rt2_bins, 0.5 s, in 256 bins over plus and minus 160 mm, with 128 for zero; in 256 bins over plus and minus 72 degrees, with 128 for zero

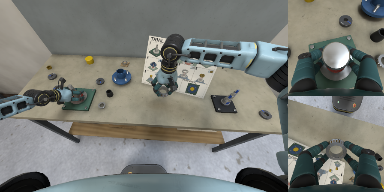R 463 -99 184, 0 0 -100, -17 99 0, 36, tips 19 -25 131, 19 27 131, -19 26 131, -19 -26 131. L 549 396 55, 64 -23 -73, -34 -94 0, 33, tips 19 27 130, 19 -22 129, -19 -35 131, -19 35 131. Base. Camera 126 0 621, 57 -1 -82, -2 -100 0

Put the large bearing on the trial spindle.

0 128 128 128 128 128 128 207 128 128 128 128 128 128 128 128 128 128 128 128 128 128 180 128 128 128 91 128 136 129 128 117 129 128 116 129 128 140 129 128 128 128
